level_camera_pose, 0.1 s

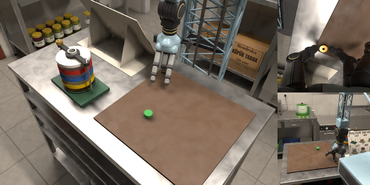R 123 684 882, 0 100 0, -31 0 -95, 36, tips 0 -31 176, 30 124 157, 0 29 178, -30 125 157. Base. Camera 718, 0 69 72, 100 1 0
R531671470500600500469500405036t500500500i500500500m500500500r500500500 B500500500

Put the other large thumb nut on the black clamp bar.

R531671470500600500469500405031t500504500m500496500
